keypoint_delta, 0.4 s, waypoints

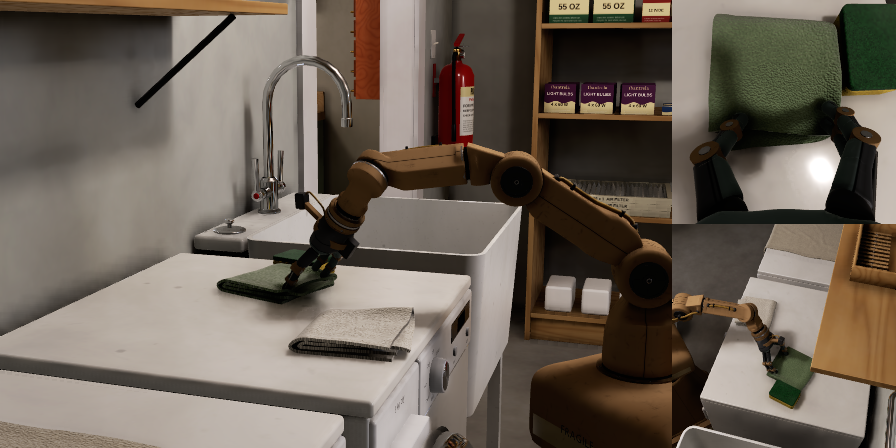R -52 388 1453, -46 80 38, 56 -7 82, 75, tips 0 -45 122, 10 44 123, -10 45 123. Camera 415, 0 20 98, 100 1 0

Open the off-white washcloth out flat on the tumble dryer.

R501501501499501495504499503t500500500i500500500m500501501
